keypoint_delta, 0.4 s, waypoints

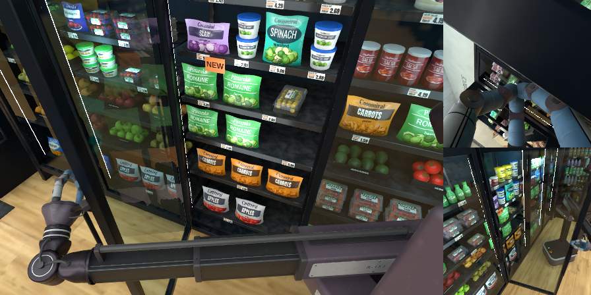R -436 565 569, -11 -31 94, -4 95 31, 0, tips 0 -6 146, 5 3 147, -5 2 147. Camera 999, -1 63 77, 100 1 0

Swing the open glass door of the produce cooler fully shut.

R576497491523449483524535516t500527479i464479464m536480464
